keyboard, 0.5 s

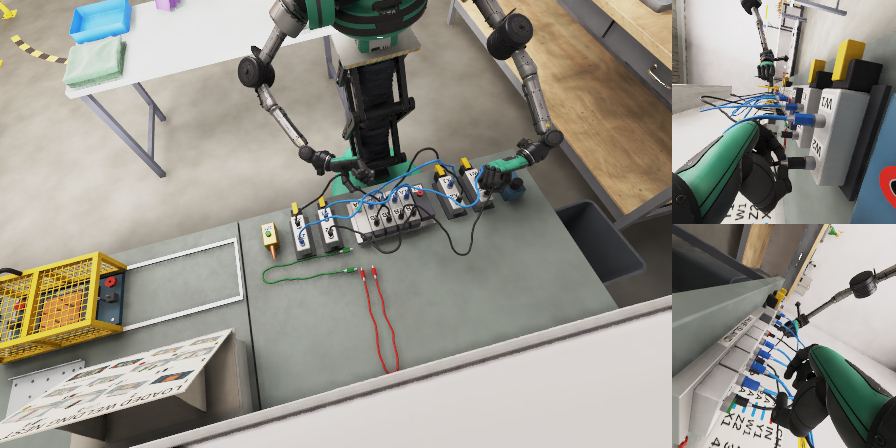R 13 873 569, 47 17 -87, 88 -7 46, 10, tips 17 29 106, 18 65 107, 6 43 74, -10 40 66, -21 39 59. L 397 903 547, -30 70 -64, 95 25 -18, 0, tips 14 -36 107, 20 -51 104, 6 -45 63, -10 -43 56, -22 -42 51. Base. Camera 992, -8 89 45, 100 9 0

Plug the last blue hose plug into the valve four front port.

R> x1 L> a1 r12
